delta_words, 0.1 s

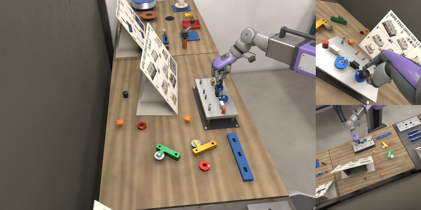R 248 717 956, 0 100 0, -100 0 -7, 0, tips 1 34 122, 29 58 122, 7 35 78, -8 30 72, -18 32 63. Base. Camera 834, -3 67 75, 100 5 0

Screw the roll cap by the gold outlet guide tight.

R right 0t510506499i496493498m500500501r500501501l500500500 B500500500
